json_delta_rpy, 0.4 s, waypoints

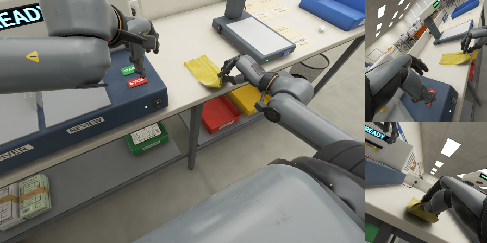R 461 -371 862, 66 27 -70, 73 0 69, 0, tips 15 36 125, 24 50 125, 6 50 125, -13 48 121. L 485 -132 991, 13 -12 -98, -75 64 -17, 64, tips 17 -7 123, 27 -87 125, 6 -87 125, -13 -40 67. Head -28 56. Camera 113 -33 1273, 49 -26 -83, -47 -88 0

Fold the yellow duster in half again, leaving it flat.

{"right": {"position": {"x": 27.5, "y": -1.5, "z": 17.1}, "rotation": {"roll": -0.2, "pitch": 17.0, "yaw": 0.1}, "thumb": {"thumb_x": 2.5, "thumb_y": 16.2, "thumb_z": -4.9}, "index": {"index_x": -1.0, "index_y": -8.6, "index_z": -2.9}, "middle": {"middle_x": 0.0, "middle_y": -4.9, "middle_z": -2.7}, "ring": {"ring_x": -0.4, "ring_y": 0.2, "ring_z": 0.0}}, "left": {"position": {"x": 0.0, "y": -0.3, "z": -0.1}, "thumb": {"thumb_x": -0.1, "thumb_y": 0.5, "thumb_z": 0.3}, "index": {"index_x": 0.4, "index_y": -0.1, "index_z": 0.0}, "middle": {"middle_x": 0.0, "middle_y": 0.4, "middle_z": 0.0}, "ring": {"ring_x": -0.2, "ring_y": -0.8, "ring_z": -0.4}}, "head": {"pan": 0.1, "tilt": 0.0}}
